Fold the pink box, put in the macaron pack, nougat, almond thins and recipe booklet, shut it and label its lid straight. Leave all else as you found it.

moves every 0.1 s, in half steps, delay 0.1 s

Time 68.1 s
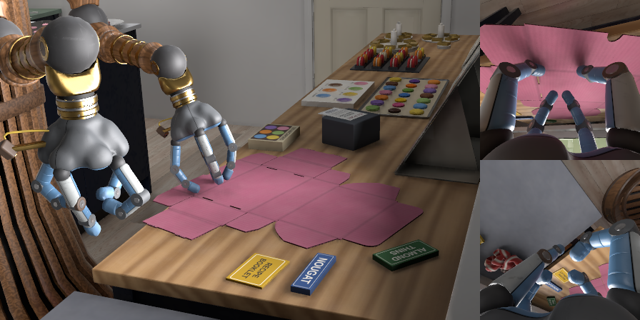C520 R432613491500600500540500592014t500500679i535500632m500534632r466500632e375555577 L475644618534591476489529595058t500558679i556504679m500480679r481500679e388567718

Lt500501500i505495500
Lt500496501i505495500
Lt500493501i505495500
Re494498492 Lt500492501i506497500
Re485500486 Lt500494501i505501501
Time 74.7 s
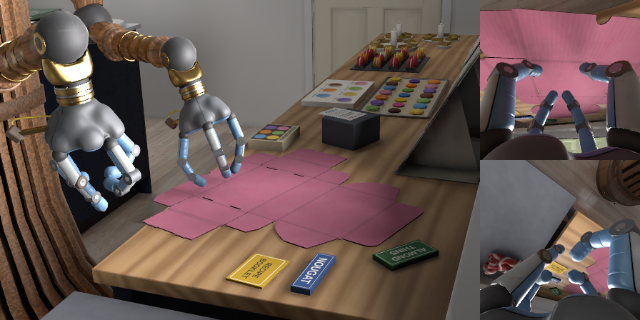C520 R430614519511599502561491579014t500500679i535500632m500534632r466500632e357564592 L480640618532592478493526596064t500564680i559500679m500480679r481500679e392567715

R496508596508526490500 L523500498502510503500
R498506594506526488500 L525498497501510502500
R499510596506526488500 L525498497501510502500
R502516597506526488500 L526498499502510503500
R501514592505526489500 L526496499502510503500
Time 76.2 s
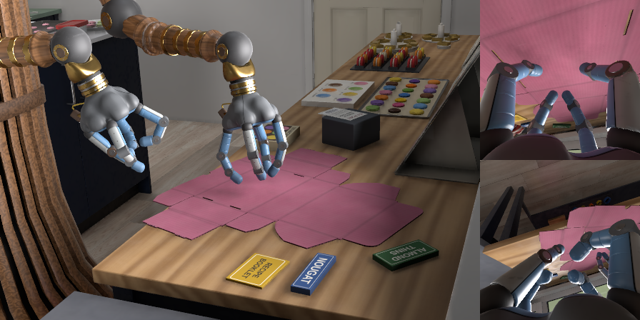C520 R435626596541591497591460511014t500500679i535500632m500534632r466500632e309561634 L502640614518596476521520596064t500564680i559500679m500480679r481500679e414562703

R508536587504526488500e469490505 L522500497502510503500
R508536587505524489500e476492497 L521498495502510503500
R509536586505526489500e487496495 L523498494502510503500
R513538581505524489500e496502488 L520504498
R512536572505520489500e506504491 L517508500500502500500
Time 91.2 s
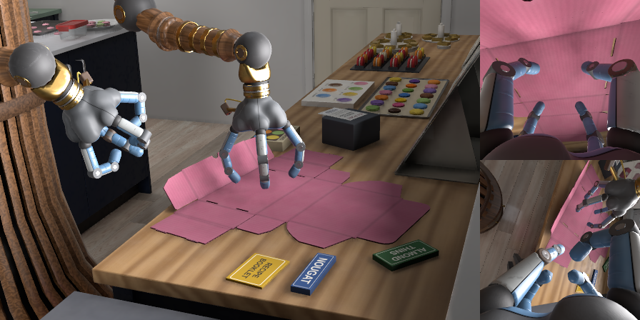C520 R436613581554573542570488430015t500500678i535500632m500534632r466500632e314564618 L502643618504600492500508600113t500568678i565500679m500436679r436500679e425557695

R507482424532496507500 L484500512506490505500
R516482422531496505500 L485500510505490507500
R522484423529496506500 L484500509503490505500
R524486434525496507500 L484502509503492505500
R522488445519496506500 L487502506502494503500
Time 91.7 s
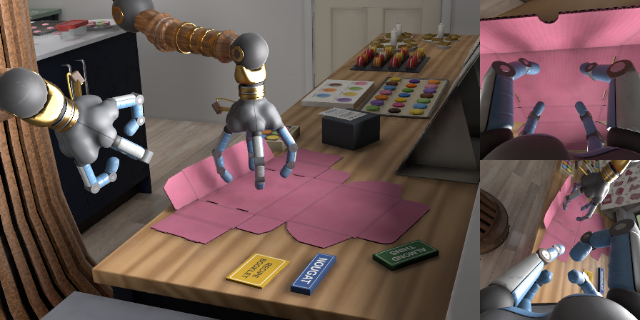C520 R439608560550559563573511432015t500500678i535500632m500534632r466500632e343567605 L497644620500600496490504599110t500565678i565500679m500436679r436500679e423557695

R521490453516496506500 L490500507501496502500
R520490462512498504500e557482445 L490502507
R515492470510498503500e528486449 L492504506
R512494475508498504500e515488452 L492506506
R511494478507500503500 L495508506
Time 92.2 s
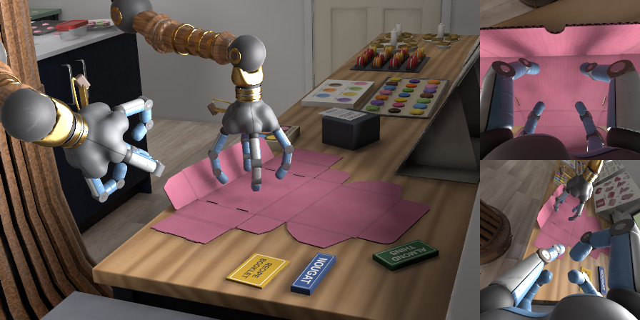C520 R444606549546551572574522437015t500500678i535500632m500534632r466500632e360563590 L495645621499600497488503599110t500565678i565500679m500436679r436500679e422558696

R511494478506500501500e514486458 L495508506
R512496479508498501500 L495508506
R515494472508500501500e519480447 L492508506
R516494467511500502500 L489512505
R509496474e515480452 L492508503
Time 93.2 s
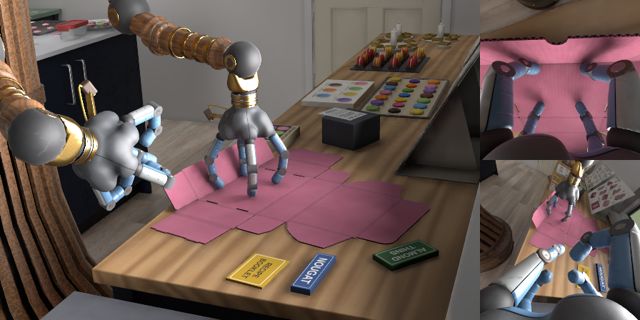C520 R449604539544544578574531441015t500500678i535500632m500534632r466500632e366556573 L493648622500600498488502599110t500565678i565500679m500436679r435500679e420559697

R500498503 L498506504503498500500
L494508502503500500500
L488508501
L483510497
L481510494
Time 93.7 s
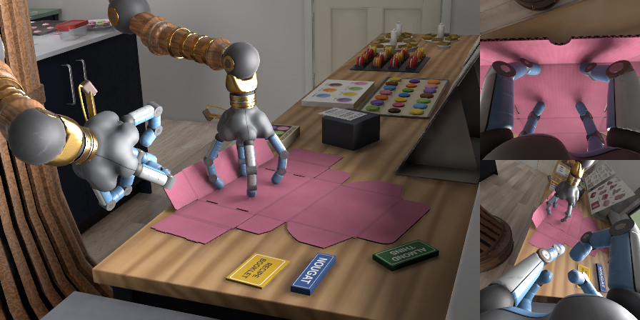C520 R449604539544544578574531441015t500500678i535500632m500534632r466500632e366556573 L492648622500600500487500599110t500565679i563500678m500436679r433500679e421558696

L479510491r503499500
L477512492i503499501
L478512493t500501499i504499501r504498500
L478510493
L478512493i505499502
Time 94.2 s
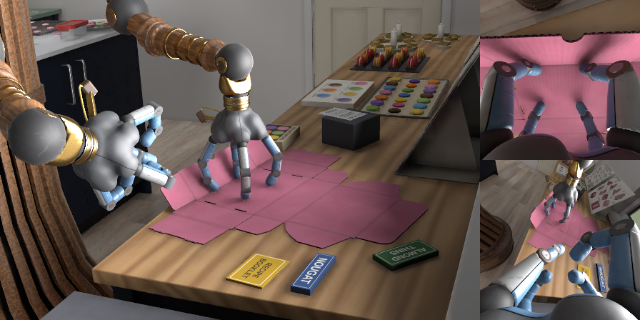C520 R449604539544544578574531441015t500500678i535500632m500534632r466500632e366556573 L489648619500600500488500599108t500564679i562500678m500436678r434501679e420558696

L481512494t500502500i506499502m501498501r504498500
L482512495
L485512496t500502501i508499502
L487512499r502499501
Li508499501
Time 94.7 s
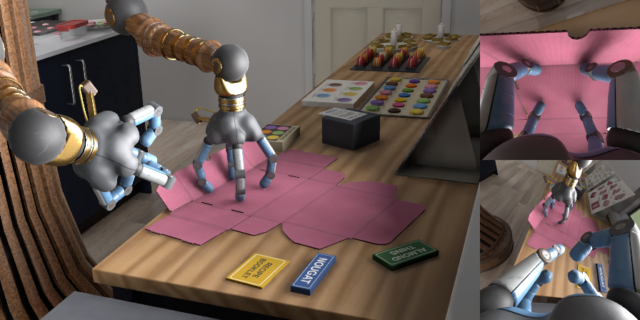C520 R449604539544544578574531441015t500500678i535500632m500534632r466500632e366556573 L486648617500600500488500599109t500565678i562501679m500436679r436500679e419559695

Li509498501
Lr501499501
Li510498501
Lr500498501
Lm500498500r500498500
Li510499500
Li511499501r499498500
L490512502
L485512503i510500501m500497501
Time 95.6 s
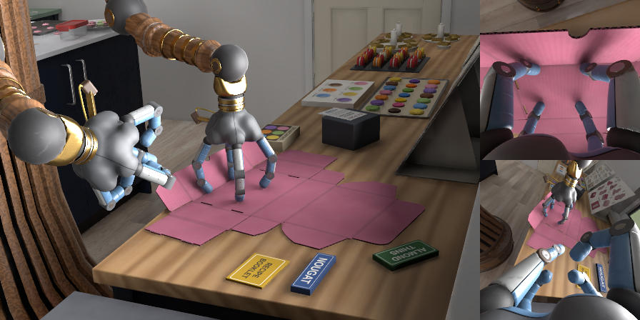C520 R449604539544544578574531441015t500500678i535500632m500534632r466500632e366556573 L486648617500600500488500599110t500565679i564499679m500436679r437500679e419559695

L480512502500502500500m500498501
L477510502500504500500i509501501
L476510504501506502500i508502501r499499500
L476510504501506502500i508503501m501499500
L475510503501506502500
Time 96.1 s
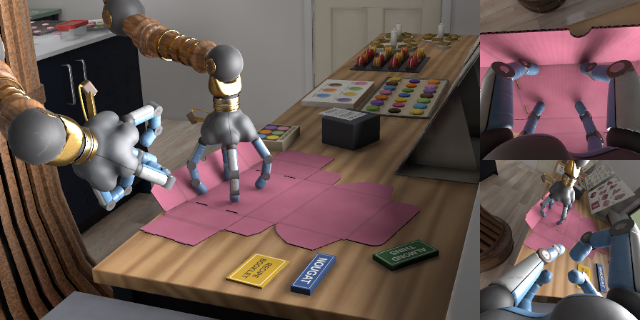C520 R449604539544544578574531441015t500500678i535500632m500534632r466500632e366556573 L483648616500600499490501599111t500565679i566497679m499435679r436499679e417559696

L474510501501506502500t500499500i507504501r499500501
L475510503501506502500i507504501r500500501
L478508503501506502500
L479508505501506502500m500501500
L483508504i506503501
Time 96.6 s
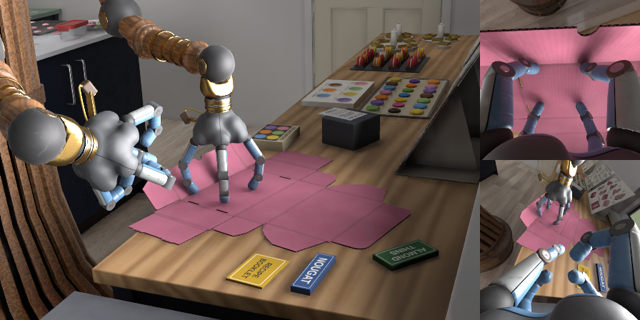C520 R449604539544544578574531441015t500500678i535500632m500534632r466500632e366556573 L478648616500600500494500600111t500565679i566499679m500434679r434500679e414560697

L488508504i506503500r502499500
L491508504501502502500i505503500
hold
hold
Li504502501r503499500
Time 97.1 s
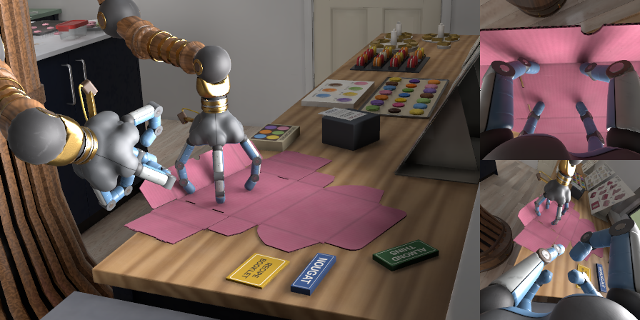C520 R449604539544544578574531441015t500500678i535500632m500534632r466500632e366556573 L476648616500600500496500600110t500565679i566500679m500435679r434500679e414561698

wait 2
L503494508t500503500i507502500m500497500r500499500
L514480512m500496500
L528474515i504500500m500497500r498500500
L540478518500500503500i498498500r498500500
L554486525500498507500i496498500
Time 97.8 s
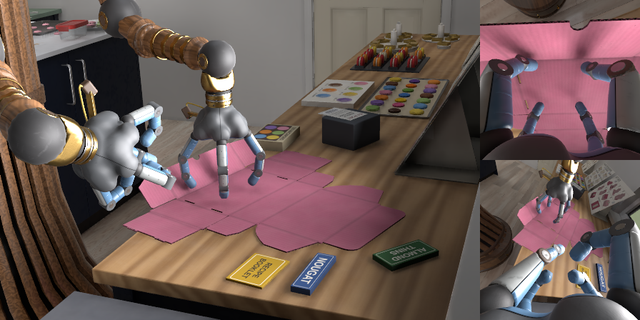C520 R449604539544544578574531441015t500500678i535500632m500534632r466500632e366557573 L480645617499600500496500600116t500567679i572502679m500432679r434499679e415561698

L568494530499498508500
L576496535499498508500
L577494536500498507500
L578492541500498507500i499500500
L578492545500498507500
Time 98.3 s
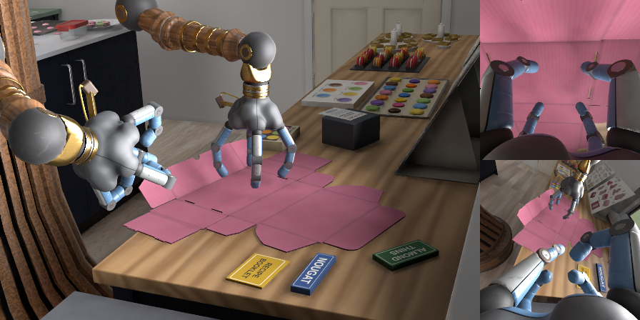C520 R449604539544544578574531441015t500500678i535500632m500534632r466500632e365557573 L498643625492600500495500600116t500568679i569500679m500432679r433499679e427556695

L577496544500498507500
L573498541499498506500
L565500537499498506500
L554502531
L540506526500500500500
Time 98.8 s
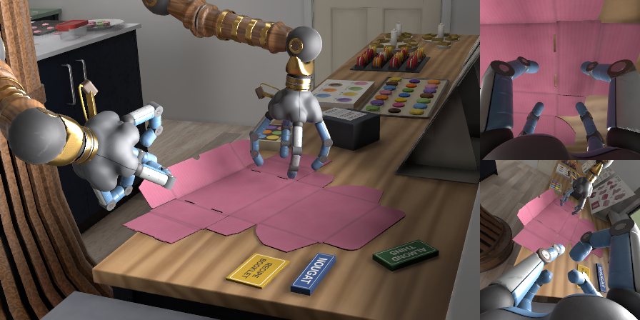C520 R449604539544544578574531441015t500500678i535500632m500534632r466500632e365557573 L519643636484599499493500600116t500568679i568500679m500432679r433499679e445545692

L525512522
L512506514
hold
hold
hold
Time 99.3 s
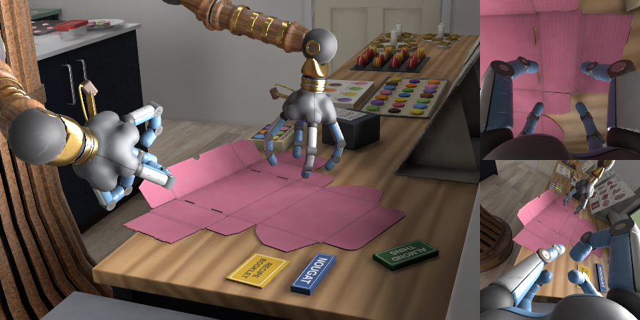C520 R449604539544544578574531441015t500500678i535500632m500534632r466500632e365557573 L526645640483599499493500600116t500568679i568500679m500432679r433499679e452540691

L498500501
hold
L500502503
L500502503
L498500501
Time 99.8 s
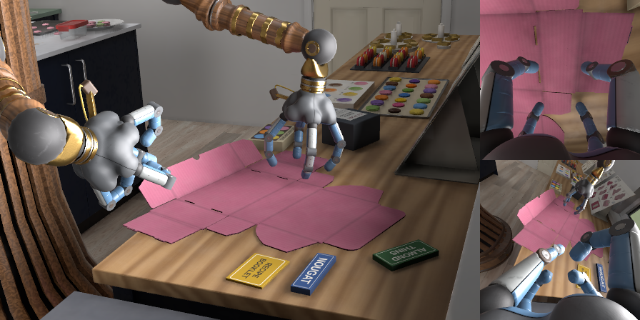C520 R449604539544544578574531441015t500500678i535500632m500534632r466500632e365557573 L526646640484599499493500600116t500568679i568500679m500432679r433499679e452540690

L498500501
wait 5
L498498504
hold
hold
hold
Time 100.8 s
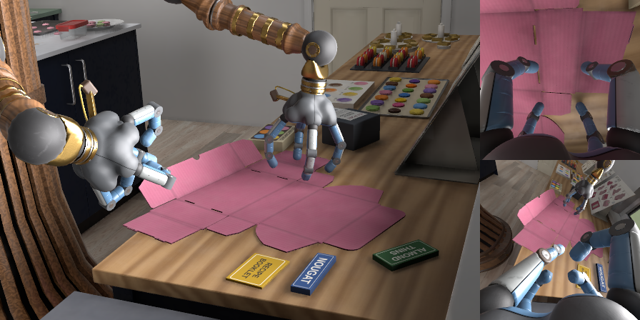C520 R449604539544544578574531441015t500500678i535500632m500534632r466500632e365557573 L526646640484599499493500600116t500568679i568500679m500432679r433499679e452539690

L498498504
L498500504
hold
Lr499501500
L498502504r498501500
L498504504
L497496502500500500500
L495496503r496501501
Lr498500501
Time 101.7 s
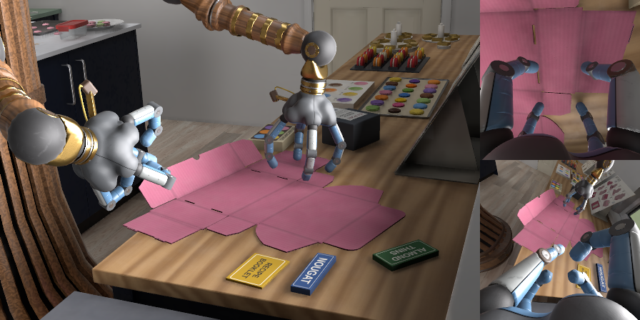C520 R449604539544544578574531441015t500500678i535500632m500534632r466500632e365557573 L526646640484599499493500600116t500568679i568500679m500432679r433500679e452540690

hold
Lr499500500
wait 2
L496500501
L493500497
L488500494
L486502490
L486502488
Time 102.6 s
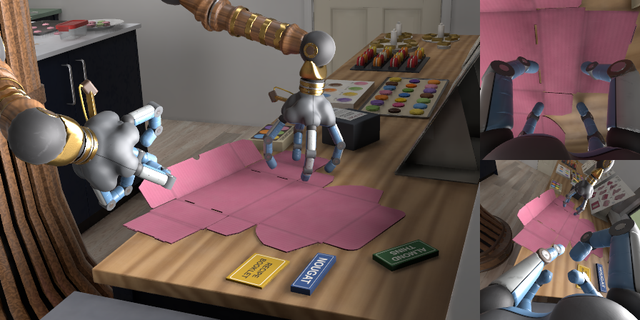C520 R449604539544544578574531441015t500500678i535500632m500534632r466500632e365557573 L525646639485599499493500600116t500568679i568500679m500432679r432501679e451540690

L485500486
L484502487r500498501
L486502488
L488502489r501497501
L488502489
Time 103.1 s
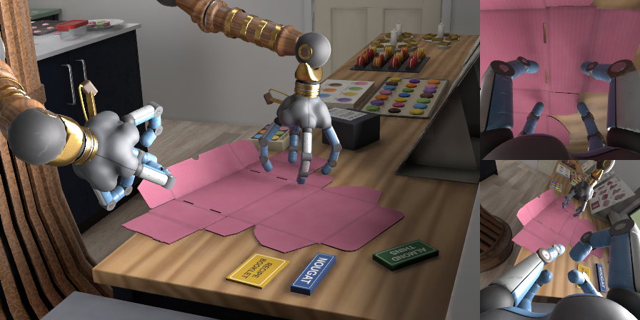C520 R449604539544544578574531441015t500500678i535500632m500534632r466500632e365557573 L522646635485599499492500600116t500568679i568500679m500432679r431502679e450541689

L487500492
L489500495r502496500
Lr503497500
Lr503497500
hold
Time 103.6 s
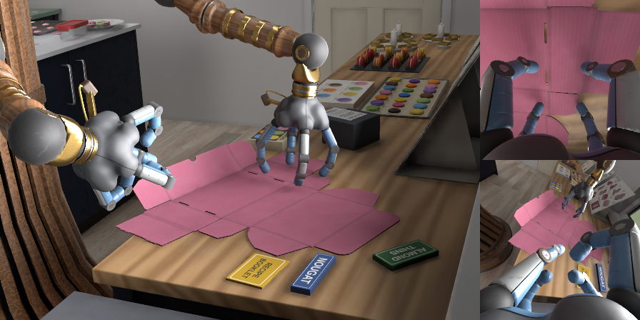C520 R449604539544544578574531441015t500500678i535500632m500534632r466500632e365557573 L521646632485599499492500600116t500568679i568500679m500432679r431500679e449541688

hold
L488486501
L479472498r502499500
L465474493499502498500r502500500
L452486487499502496500r500502500
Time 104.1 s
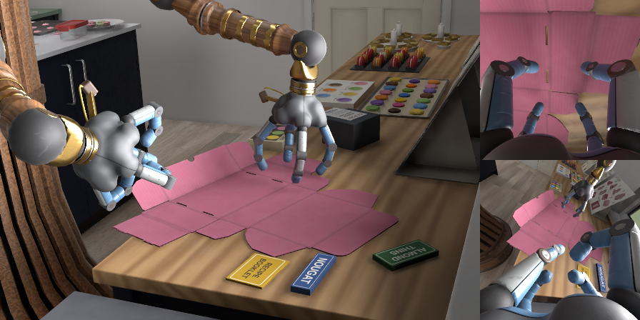C520 R449604539544544578574531441015t500500678i535500632m500534632r466500632e365557573 L519644632485599499493500600116t500568679i568500679m500432679r433498679e446544689

L436494482500502493500r499502500
L425496477501502492500
L414500472501502492500
L409502469499504491500
L409502468499504491500
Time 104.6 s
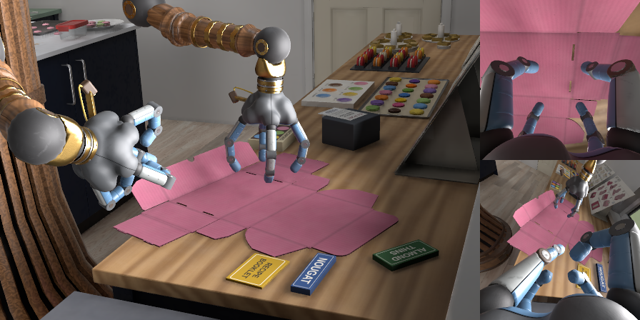C520 R449604539544544578574531441015t500500678i535500632m500534632r466500632e365557573 L501641626492600500494500600116t500568679i568500679m500432679r433500679e429555694

L414502472501502492500
L423506478501502494500
L437510483499500496500
L453518489499500498500
L467522494
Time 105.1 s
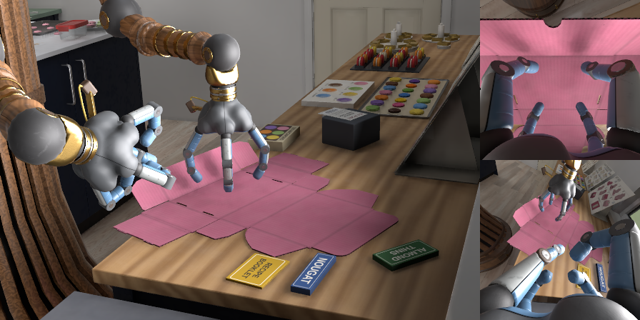C520 R449604539544544578574531441015t500500678i535500632m500534632r466500632e366556573 L480643618500600500496500600116t500568679i568500679m500432679r433500679e414561699

L483514497
hold
hold
L498498504
hold
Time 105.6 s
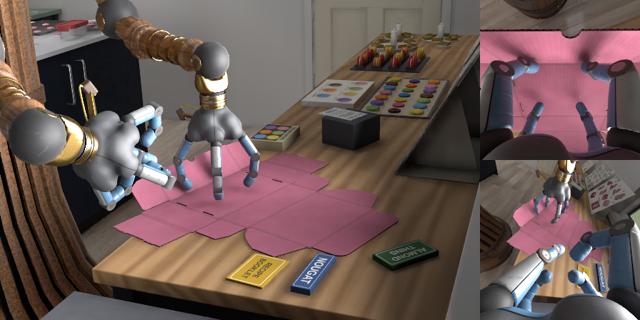C520 R449604539544544578574531441015t500500678i535500632m500534632r466500632e366556573 L476646617500600500496500600116t500568679i568500679m500432679r433500679e412561699

L500502503
L501504504
L501504504
L501504502
L501506502
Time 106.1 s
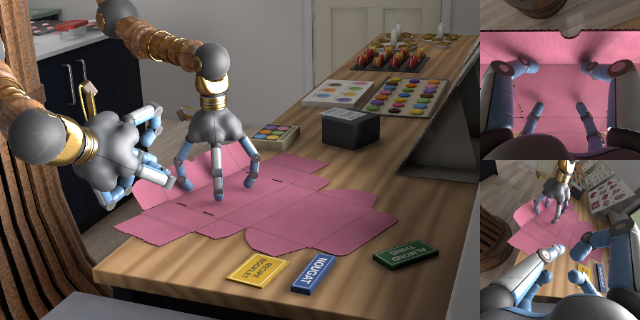C520 R449604539544544578574531441015t500500678i535500632m500534632r466500632e366556573 L476647617499600500496500600115t500567679i568500679m500432679r433500679e412561699

L501506502
L500498503
L497496502t500502500
hold
hold
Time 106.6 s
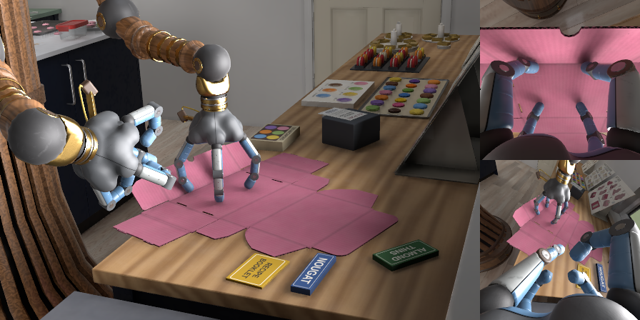C520 R449604539544544578574531441015t500500678i535500632m500534632r466500632e366557573 L476648617499600500497500600116t500568679i568500679m500432679r433500679e413561699

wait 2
L500502503
L501504502499498498500
L498502501499494498500
L494502502500490500500
L488502501500488500500
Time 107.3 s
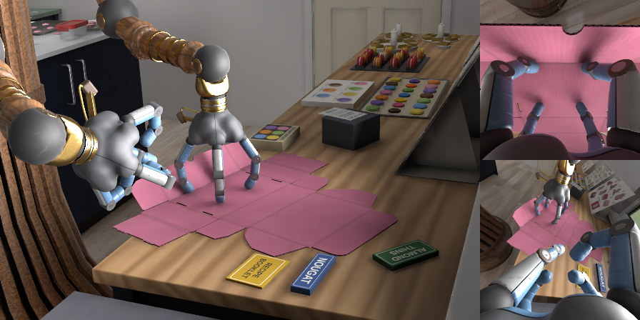C520 R449604539544544578574531441015t500500678i535500632m500534632r466500632e366556573 L476648617500600500494500600116t500568679i568501679m500432679r433500679e412561699

L484500502500486500500
L482500503500486500500
L482500503497488500500
L482500503498488501500
L485502503500488500500
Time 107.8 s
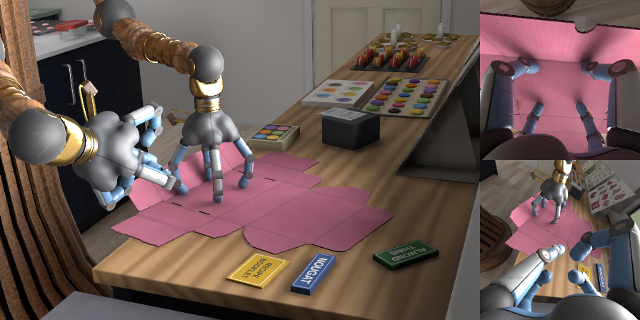C520 R449604539544544578574531441015t500500678i535500632m500534632r466500632e366556573 L472648617500600499482500598116t500567679i568500679m500432679r433500679e410562700

L487500502500488500500
L484500502500488500500
L481500501500488500500
L478500501500488500500
L480500502498488501500
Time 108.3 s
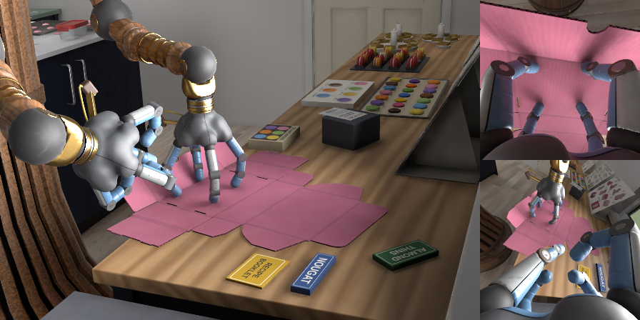C520 R449604539544544578574531441015t500500678i535500632m500534632r466500632e366556573 L468648616500600500471500596116t500567679i568500679m500432679r432500679e408563701

L480500502498488501500
L481500504500492500500t500502501
L482500505500494500500
L483498504
L483498504
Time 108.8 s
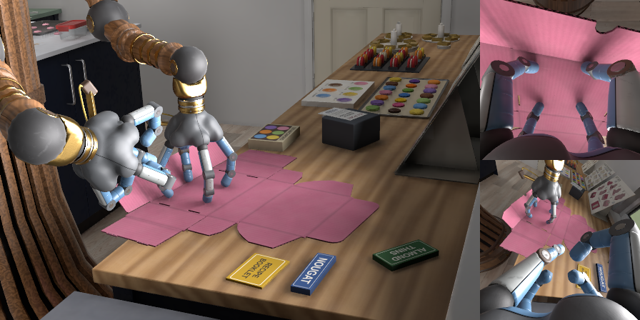C520 R449604539544544578574531441015t500500678i535500632m500534632r466500632e366556573 L463648617500600500463500593116t500568679i568500679m500432679r432500679e405564702

L488498504499498498500t500501500
L491498504
hold
hold
hold
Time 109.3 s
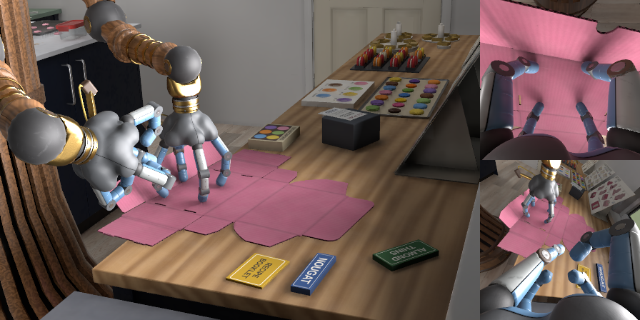C520 R449604539544544578574531441015t500500678i535500632m500534632r466500632e366556573 L461648617500600500462500592117t500569679i568500679m500432679r432500679e403564704

Lt500500499
hold
hold
Lt500499500
hold
L500500500
hold
hold
L500498503
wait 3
Re499504496 Le503506498
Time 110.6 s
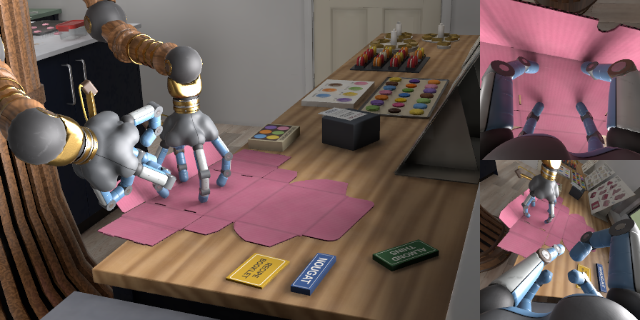C520 R449604539544544578574531441015t500500678i535500632m500534632r466500632e366556573 L461648617500600500462500592116t500568679i568500679m500432679r432500679e403564704

R500496503e497512495 Le503512498
Re494516495 L500496503e503516498
Re491518491 Le503520498
Re491524491 Le503524498
Re490528490 Le503528498
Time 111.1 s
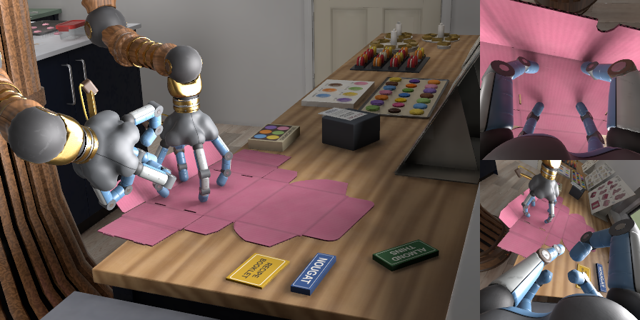C520 R449604539544544578574531440015t500500678i535500632m500534632r466500632e364560572 L461648617500600500462500592116t500568679i568500679m500432679r432500679e403568704

Re488530489 Le502530496
Re486532488 Le504532495
Re488534486 Le505536497
Re488536486 Le507538495
Re490536485 Le507538495
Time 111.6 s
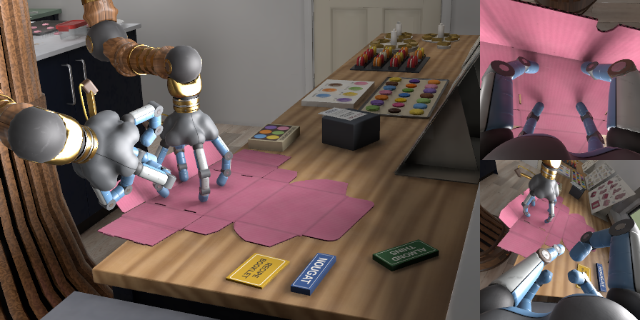C520 R449604539544544578574531440015t500500678i535500632m500534632r466500632e359570571 L461648617500600500462501592116t500568679i568500679m500432679r432500679e403577704

Re490536485 Le505538494
Re490536485 Le507538493
Re491536484 Le509538491
Re491534484 Le509538491
Re493534483 L498498501e509538491
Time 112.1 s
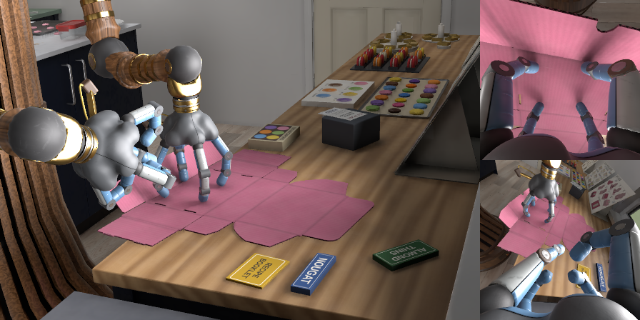C520 R449604539544544578574531440015t500500678i535500632m500534632r466500632e356581568 L461648617500600499462501592116t500568679i568500679m500432679r432500679e403588704

Re493534483 Le510538490
Re496534483 Le510538490
Re497534485 Le512536489
Re497532485 Le512536489
Re497528485 L500500503e510532490
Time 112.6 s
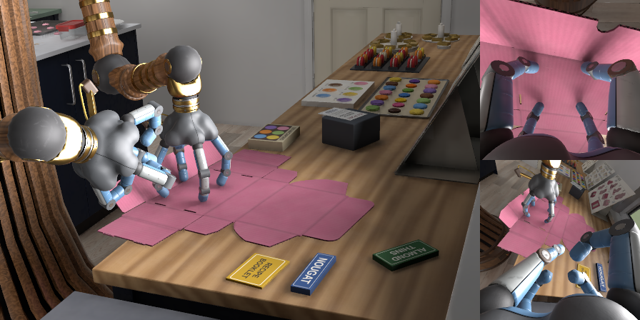C520 R449604539544544578574531440015t500500678i535500632m500534632r466500632e354591564 L461648617500600500462501592116t500568679i568500679m500432679r432500679e405599703

Re498524487 Le510526490
Re499518488 Le509520491
Re500514490 Le509516491
R498500504 L498502501
Re501508494 Le505508494
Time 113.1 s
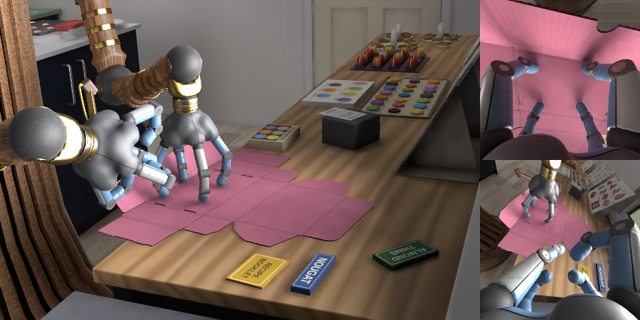C520 R449604539544544578574531440015t500500678i535500632m500534632r466500632e353597562 L461648617500600500462500592116t500568679i568500679m500432679r432500679e406607701

hold
hold
hold
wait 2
Rt500501500i499500502m500499502r501500502
Rt500508496i500500520m500500520r500500520 L500498503
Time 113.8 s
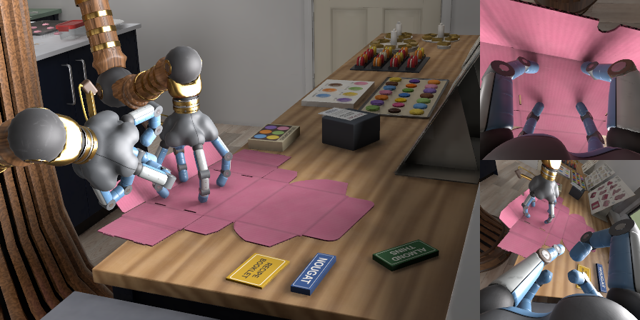C520 R449604539544544578574531441015t500500678i535500632m500534632r466500632e353599561 L461648617500600500462500592116t500568679i568500679m500432679r432500679e406608701

Rt500517490i492502541m499492541r508502541
Rt500521487i498504549m499498549r502503549
Rt500521485i497505535m499498535r502503535
Rt500513490i498503515
Rt500508493
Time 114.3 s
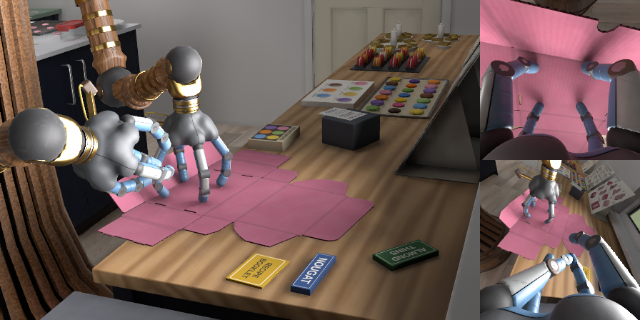C520 R449604539544544578574531441000t500525663i535505688m499535688r465503688e353599561 L461648617500600500462500592116t500568679i568500679m500432679r432500679e406608701

Rr503500501
Ri499500500m500500501
Rt500488508i508495500
hold
Rt500488508i508496500m500497499
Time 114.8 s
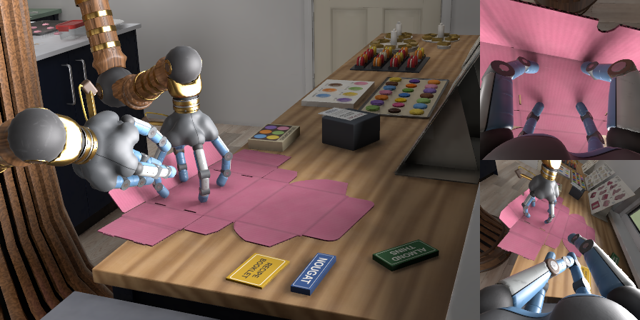C520 R449604539544544578574531441000t500522664i534503689m499537691r468503690e353599561 L461648617500600500462500592116t500568679i568500679m500432679r432500679e406608701

Rt500487507i508499500
Rt500486507i508500500
Rt500486506i508500499
Rt500486506i508500499
Rt500486505i508500499
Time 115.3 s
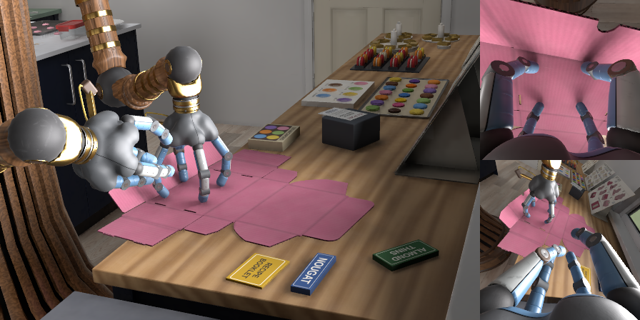C520 R449604539544544578574531441013t500501676i546500688m499534690r468503690e353599561 L461648617500600500462500592116t500568679i568500679m500432679r432500679e406608701

Rt500486505i508500499
Rt500486504i508500498
Rt500486504i508500498
Rt500486503i508500498
Rt500486503i508500498
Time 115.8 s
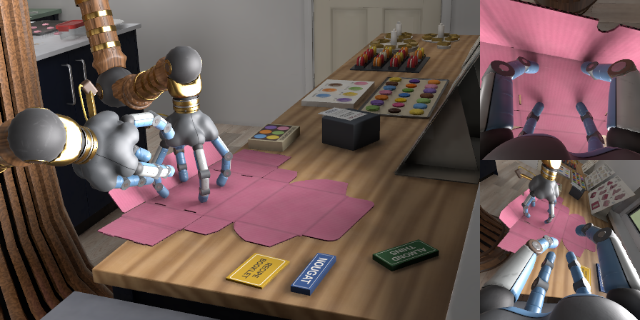C520 R449604539544544578574531441036t500479683i557500686m499534690r468503690e353599561 L461648617500600500462500592116t500568679i568500679m500432679r432500679e406608701

Rt500486502i508500498
Rt500486502i507500497
Rt500485501i507500497
Rt500486500i507500497
Rt500486499i509500497
